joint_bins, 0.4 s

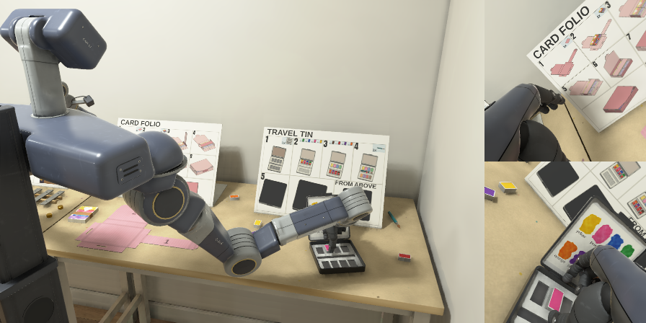R joints 21 45 28 66 23 -98 -74, 557 -398 35, 8 6 -99, 81 58 10, 26, tips 15 19 124, 15 76 125, 6 43 74, -10 39 64, -21 39 59. L joints 74 64 -40 108 54 -108 17, 427 420 238, 0 -1 -100, -97 -25 1, 96, tips 15 12 123, 21 -106 124, 4 -106 125, -13 -107 122, -28 -104 102. Torso joints 529. Base. Camera -427 -725 695, 79 49 -37, 53 -85 -2

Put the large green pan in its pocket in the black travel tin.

111 119 126 178 126 104 160 68 128 128 128 128 127 128 128 128 128 128 129 129 128 128 128 128 128 128 128 128 128 128 255 128 128 128 128 128 128 128 128 128 128 128 128 128 128 128 128 128 128 128
